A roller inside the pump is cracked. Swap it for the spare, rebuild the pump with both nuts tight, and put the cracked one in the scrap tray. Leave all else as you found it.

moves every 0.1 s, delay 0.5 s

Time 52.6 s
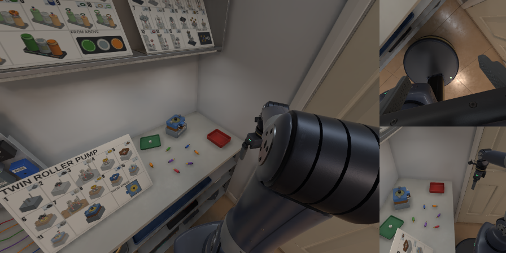C539 R570619345500600501598500520110e533532274

hold
R500498500
R500492500e500492500
R500484500e500483500
R500478500e500479500
R500474500e499479498
R500476500e499480499
R500480500e500480500
R500481499e500480500
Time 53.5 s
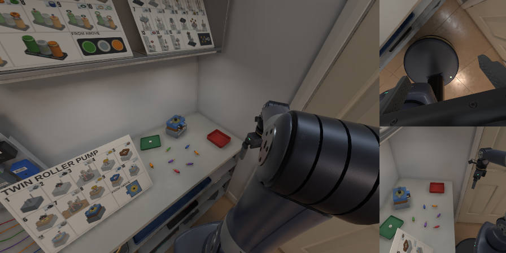C539 R570619345500600501598500520110e532532273

R500479499e500479500
R500479500e500479500
R500479500e500479500
R500482500e500480501
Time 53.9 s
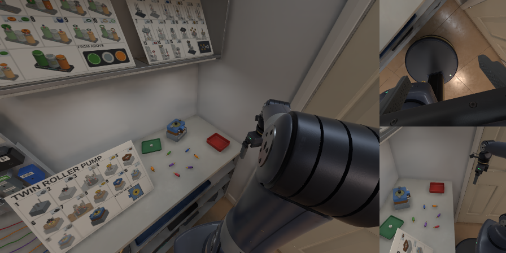C539 R570618345500600501598500520110e532532273

R500487500e501481502
Re501489502
hold
hold
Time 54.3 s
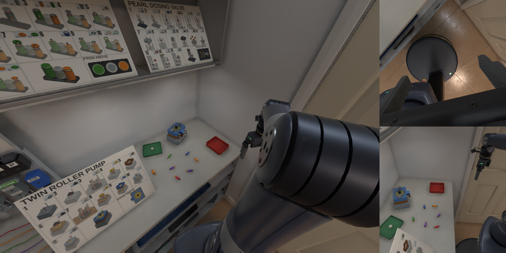C539 R570617345500600501598500520110e532532273

hold
hold
B500499501
B502493507
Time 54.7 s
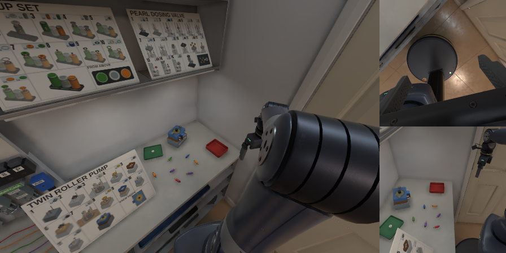C539 R570620345500600501598500520110e533532274

B506483520
B510471534
B514460545
B518451556
R502500501 B521446563
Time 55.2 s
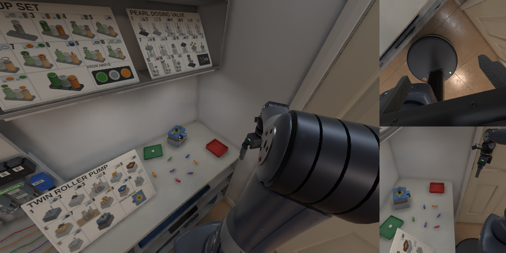C539 R570619345500600501598500520110e533532274

B522443567
B522443566
B521445564
B518450557
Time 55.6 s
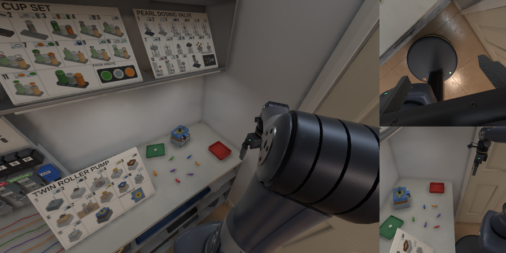C539 R571619345500600501598500520110e535532276

B515458549
B512468538
B508479525
B503490512
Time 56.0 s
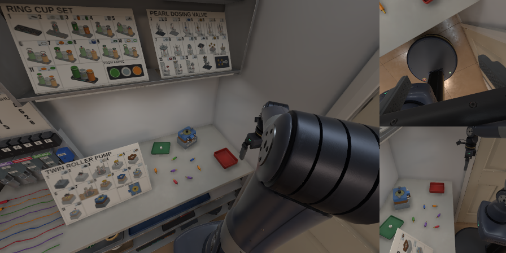C539 R570619345500600501598500520110e534532275

hold
hold
hold
hold
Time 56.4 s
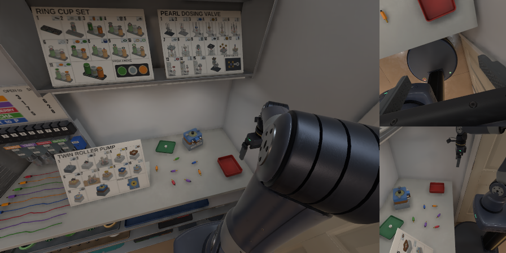C539 R570619345500600501598500520110e533532274

R491505513500498500460
R482511526500497500460
R475516537500496500460
R471519544500495500460
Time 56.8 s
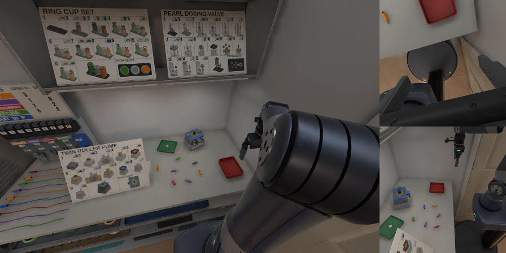C539 R570619345500600501598500520110e533532274

R468521547500494500460
R467521548500494501460
R467520547500494501500
R468520547501494500500
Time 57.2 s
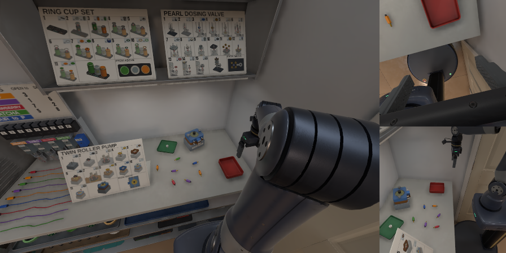C539 R565623352500600501597500523092e535533281

R469520547501494500500
R468520547501494500500
R468520547501495501500
R468520547501495501500
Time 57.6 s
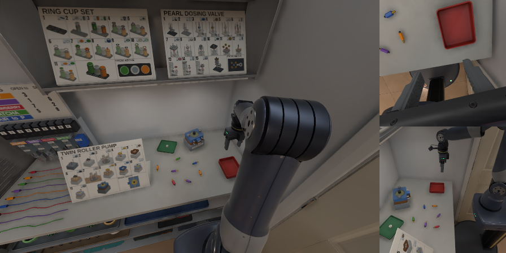C539 R551632373500600499595500532056e535539300

R468520547501494500500
R468520547501494500500
R470522545500495500500
R473524541500495500500
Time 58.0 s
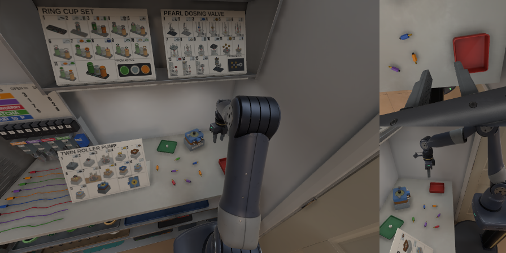C539 R536641394500600500592500540038e531549319

R482526527501496501500
R492525513
R498514504
R500504501501500500500
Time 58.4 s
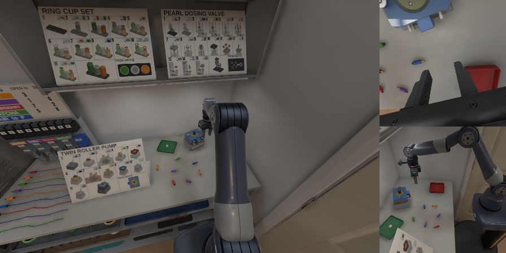C539 R522650414500600499588500548038e525566337

R501499499
hold
R501501499
R499510496
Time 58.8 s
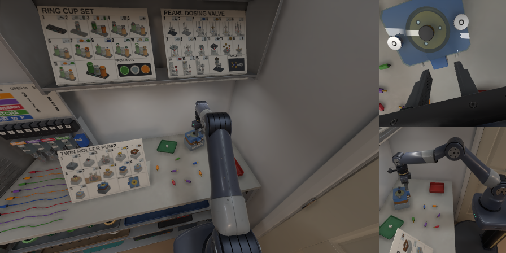C539 R515662424500600499586501551038e522576344

R497519493
R498523495
R500522497
R500513499
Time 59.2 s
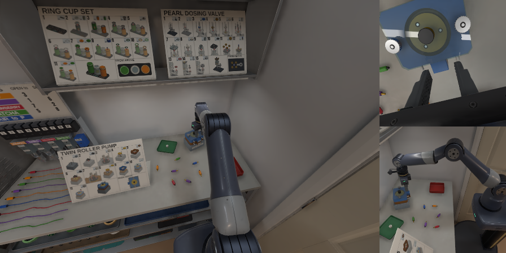C539 R515662425500600500586500551038e522576344

R500504499
hold
R501499499
hold
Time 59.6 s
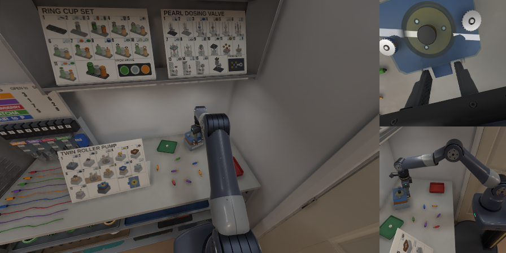C539 R514670423500600500586500551038e522578345

hold
hold
R500498498
hold
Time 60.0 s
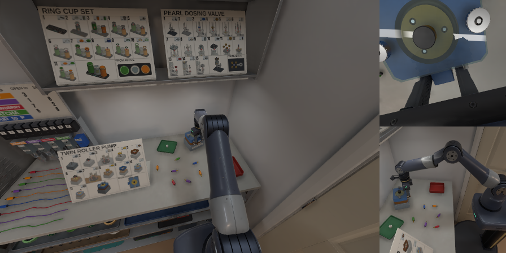C539 R514673423500600500586500551038e522579346

hold
hold
R501499500500500500461
hold
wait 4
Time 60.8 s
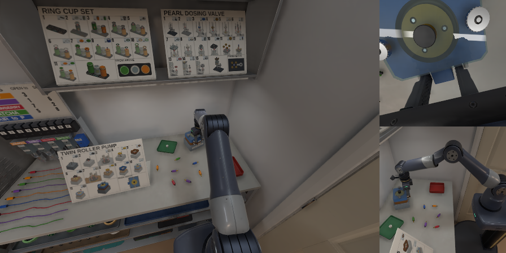C539 R514672423500600500586500551038e522579345

R501499499
R501497498500501500500
R501496496500502500500
R500496494500503500500
R500496492500504500500
R499496491500504500500
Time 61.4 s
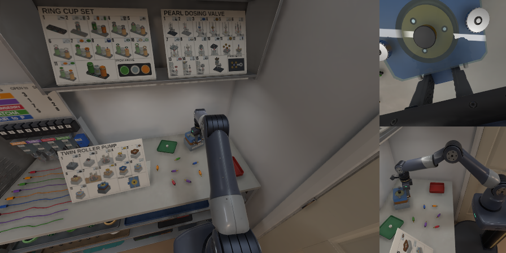C539 R514672423500600500586500551029e522579345

R499496491500503500500
R499496490500502500500
R498496490500501500500
R498496490500500500500
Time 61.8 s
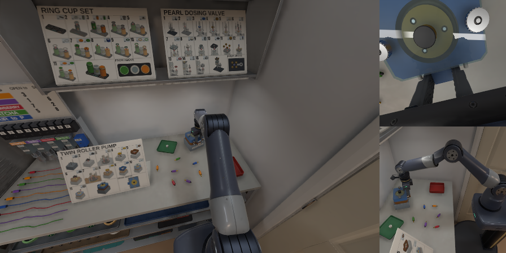C539 R514672421500600500588500548029e522577344

R497496490499500500500
R497496490499501501500
R497496491499501501500
R497496490500501500500
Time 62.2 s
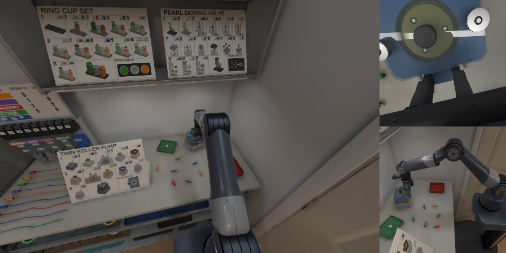C539 R514672419500600501591500542029e522575343

R497496489500502500500
R497496491500501500500
R498496491500501500500
R497496491500500500500
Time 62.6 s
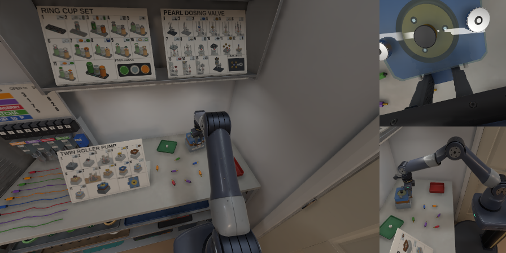C539 R514672417500600500592500539029e521573342

R497497491500500500500
R497498492
R497499494
R497499494499498500500
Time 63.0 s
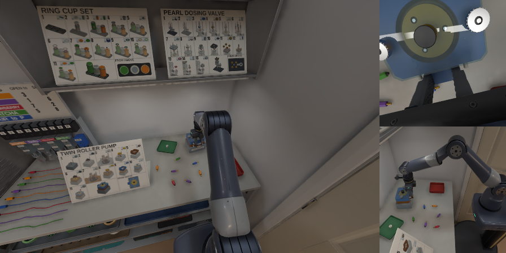C539 R513672415500600500594500534029e521571340

hold
hold
R499499496499499500510
R501499498500500500509
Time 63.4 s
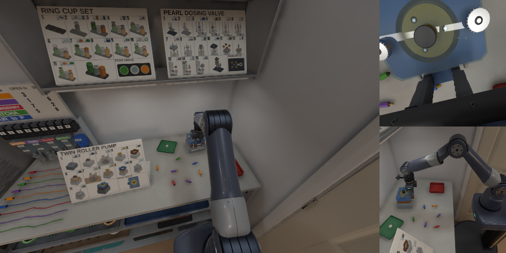C539 R513672414500600501595500531029e521570340

R501498499
R501496501
R500482501
R500466500500503500500
R497461501500518500500
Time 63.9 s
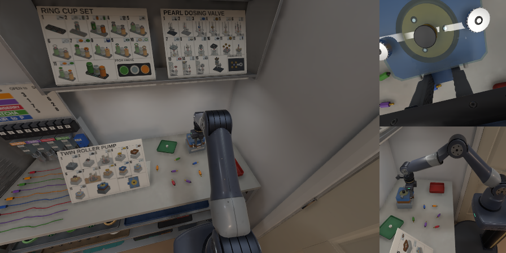C539 R513673413500600500595500530036e521571340

R493467503500535500500
R491479505500547500500
R490489506500552500500
R490495506500553500500
